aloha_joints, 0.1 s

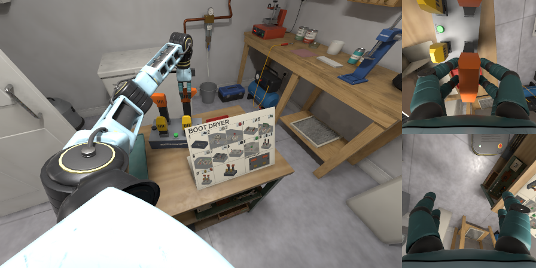R joints -11 131 25 120 -50 79 129, 382 -260 383, 0 0 -100, 0 100 0, 112, tips 19 -66 131, 19 66 131, -19 66 131, -19 -66 131. L joints 67 54 -39 54 -121 107 35, 527 530 270, 0 0 -100, 70 72 0, 30, tips 19 23 130, 19 -23 131, -19 -23 130, -19 23 130. Torso joints 776. Base. Head 42 48. Camera 112 54 674, 49 45 -75, 67 -74 0
[1.176, 0.946, -0.675, 0.938, -2.114, 1.862, 0.606, 0.27, 0.019, 0.023, 0.130, 0.019, -0.023, 0.131, -0.019, -0.023, 0.130, -0.019, 0.023, 0.130, -0.185, 2.291, 0.438, 2.092, -0.865, 1.371, 2.252, 1.00, 0.019, -0.066, 0.131, 0.019, 0.066, 0.131, -0.019, 0.066, 0.131, -0.019, -0.066, 0.131, 0.776, 0.000, 0.000, 0.000, 0.734, 0.839]

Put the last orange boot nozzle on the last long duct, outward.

[1.164, 0.951, -0.672, 0.955, -2.106, 1.863, 0.608, 0.13, 0.019, 0.014, 0.128, 0.019, -0.008, 0.127, -0.019, -0.009, 0.126, -0.019, 0.007, 0.125, -0.185, 2.291, 0.438, 2.093, -0.866, 1.371, 2.252, 1.00, 0.019, -0.066, 0.131, 0.019, 0.066, 0.131, -0.019, 0.066, 0.131, -0.019, -0.066, 0.131, 0.776, 0.000, 0.000, 0.000, 0.734, 0.839]
